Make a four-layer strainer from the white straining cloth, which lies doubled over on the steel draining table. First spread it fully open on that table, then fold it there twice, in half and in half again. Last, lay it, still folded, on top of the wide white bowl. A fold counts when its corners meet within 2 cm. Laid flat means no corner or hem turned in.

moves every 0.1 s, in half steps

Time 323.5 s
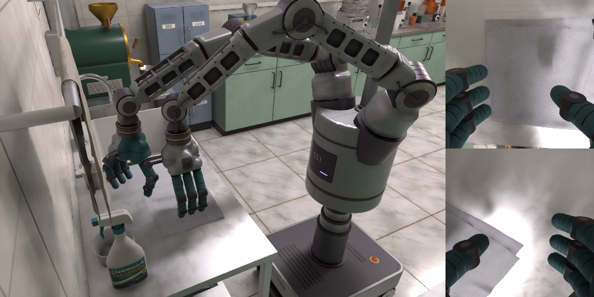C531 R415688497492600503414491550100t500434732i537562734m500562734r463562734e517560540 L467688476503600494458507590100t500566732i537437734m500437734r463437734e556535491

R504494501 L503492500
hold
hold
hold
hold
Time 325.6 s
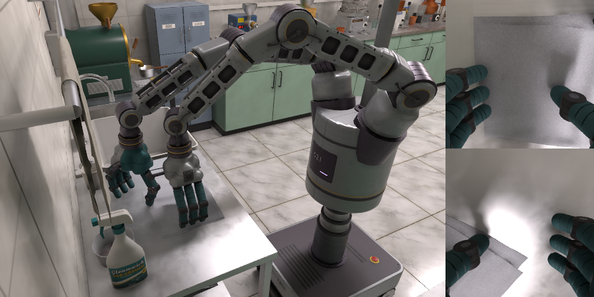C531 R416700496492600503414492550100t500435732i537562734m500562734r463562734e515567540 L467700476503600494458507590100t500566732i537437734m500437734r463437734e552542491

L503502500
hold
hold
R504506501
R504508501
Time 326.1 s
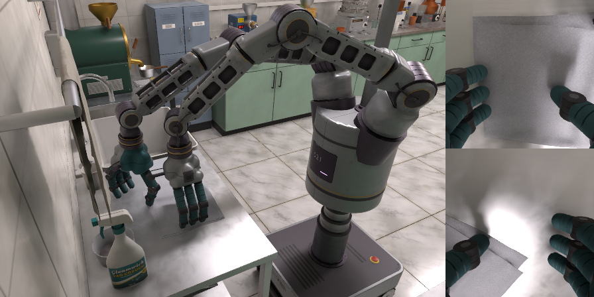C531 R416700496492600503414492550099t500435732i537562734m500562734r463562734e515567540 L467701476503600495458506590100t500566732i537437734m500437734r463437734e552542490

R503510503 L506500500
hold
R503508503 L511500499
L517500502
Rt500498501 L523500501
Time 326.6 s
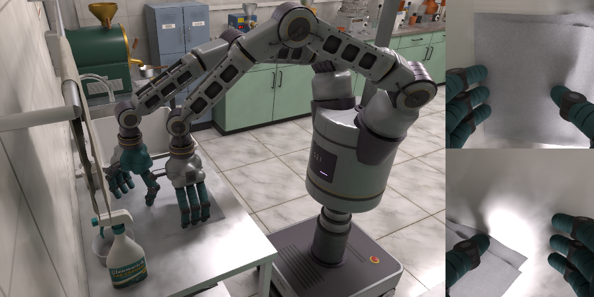C531 R416700496493600502414493550099t500435731i537562734m500562734r463562734e515569540 L469701477502600495458506590100t500566732i537437734m500437734r463437734e553541490

L530500502
L536500502t500499500
L540500503
L546500502
L548500502
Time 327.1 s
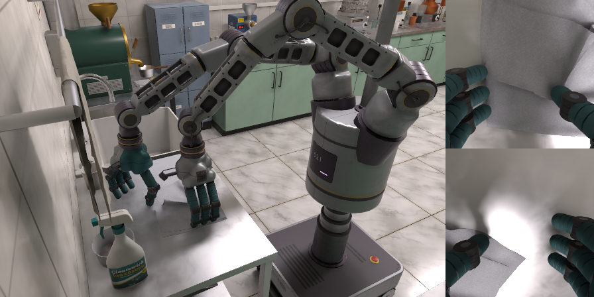C531 R416700496493600502414493550100t500435732i537562734m500562734r463562734e515569540 L478701477502600495458506590100t500566732i537437734m500437734r463437734e556535490

L553500503
L557500504
R504508501502500504500 L563500504
L568500504e513480501
L573500505e513480501
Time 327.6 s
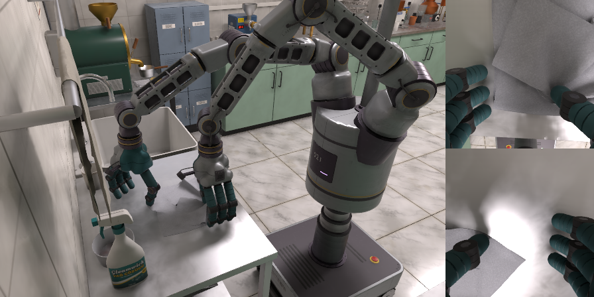C531 R416700496494600502413494550100t500435732i537562734m500562734r463562734e514569540 L493701478501600495457505590100t500566732i537437734m500437734r463437734e561526491

L570500505e511482502
L547500504t500498501e503494505
Le493508505
hold
Lt500499500
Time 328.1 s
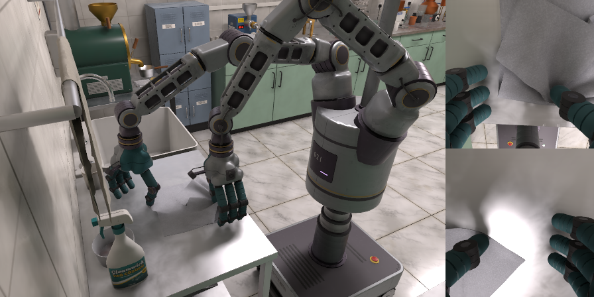C531 R416700496494600502413494550100t500434732i537562734m500562734r463562734e514569540 L501701479502600495458505590099t500565732i537437734m500437734r463437734e564522491

hold
R502506501 L504500498
R502494501 L504488498
R503482503t500499501 L501476498
R504468501 L498464499
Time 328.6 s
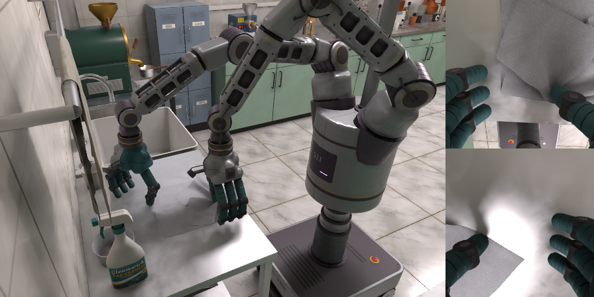C531 R416699497493600502414493550101t500433733i537562734m500562734r463562734e515567540 L501698478503600494458506590099t500565732i537437734m500437734r463437734e565521491

R506458500t500502500i500497500m500497500r500497500 L496460499t500497500i500503500m500503500r500503500
R510456504t500508499i500492500m500492500r500492500 L485460493t500492500i500508500m500508500r500508500
R512460508t500512499i500488500m500488500r500488500 L469464487t500488500i500512500m500512500r500512500
R513474509t500512499i500488500m500488500r500488500 L462476483t500488500i500512500m500512500r500512500
R515488507t500512500i500488500m500488500r500488500 L459490483500502500500t500488500i500512500m500512500r500512500
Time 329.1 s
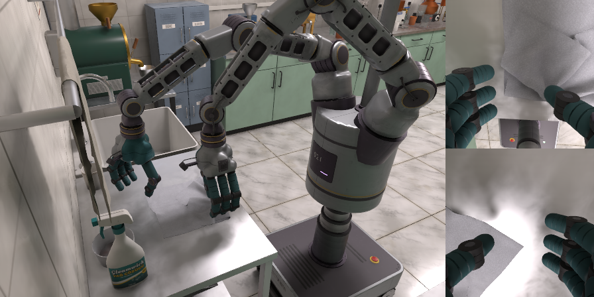C531 R418690498491600502414491550078t500444732i537550735m500550735r463550735e518557541 L494690476503600494458507591076t500554732i537449735m500449735r463449735e567519490

R516496509501498498500t500512500i500488500m500488500r500488500 L458498482500506500500t500487500i500512500m500512500r500512500
R516496509501496498500t500512500i500488500m500488500r500488500 L457498479502510501500t500487500i500512500m500512500r500512500
R519494509500496497500t500512500i500488500m500488500r500488500 L457496479502516501500t500487500i500512500m500512500r500512500
R519496509500496497500t500512500i500495500m500495500r500495500 L455496479500520503500t500497499i500501500m500501500r500501500e483536467
R516496512500494497500t500505500i500495500m500495500r500495500 L452498479500524503500t500490497i500505499m500505499r500505499e482540466
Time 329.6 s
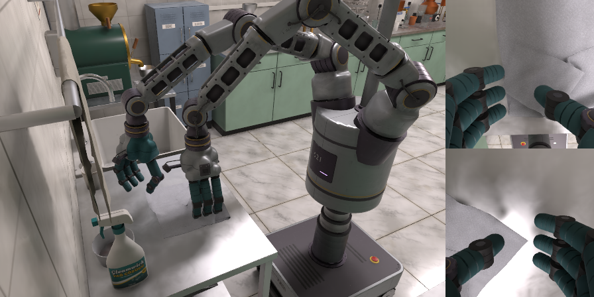C531 R422690500492600502412492547046t500461732i537535734m500535734r463535734e519552542 L482690471503600494471507595048t500539732i537463735m500463735r463463735e563526485

R518496510500494494500t500505500i500497500m500497500r500497500 L450500478503526503500t500496500i500504500m500504500r500504500e480544465
R519496511500494494500i500498500m500498500r500498500 L446498477505530504500t500494498i500504499m500504499r500504499
R519496511500492494500t500509498i500495499m500495499r500495499 L446498474503534503500t500488497i500506499m500506499r500506499
R521496510500490494500t500501500i500499500m500499500r500499500 L447498475503536503500t500500501i500500501m500500501r500500501
R519496511500490494500t500507498i500496499m500496499r500496499 L447498475505534504500t500495500i500503500m500503500r500503500
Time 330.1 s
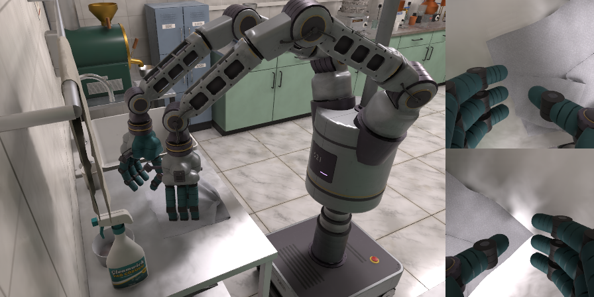C531 R426690503496600501408496540036t500467731i537531734m500531734r463531734e519549545 L467690465502600497501503600033t500530730i537468734m500468734r463468734e558537477

R519496511500492494500t500498501i500501501m500501501r500501501 L449500477505534504500t500506503i500499501m500499501r500499501
R519498511500492494500 L449500477503536503500t500504501
R518496510500492494500 L450500478503536503500
R515498510500492494500i500501500m500501500r500501500 L455500479503532503500
R510498506 L472500486502520504500
